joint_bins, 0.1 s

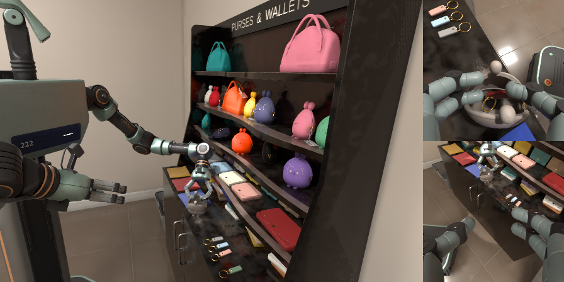R joints 36 17 99 81 -110 31, 525 -131 354, 2 83 -56, 99 7 14, 46, tips 0 -32 145, 12 31 147, -12 31 147. L joints 12 39 77 80 -87 5, 500 353 85, 17 -65 -74, -97 -25 0, 24, tips 0 22 130, 12 -19 130, -12 -19 131. Torso joints 687. Camera 945 -489 630, -40 88 -28, 91 42 1

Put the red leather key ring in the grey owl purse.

128 128 128 128 128 128 93 128 128 128 128 128 128 128 128 128 128 128 128 128 128 128 53 128 128 128 128 128 128 128 128 128 128
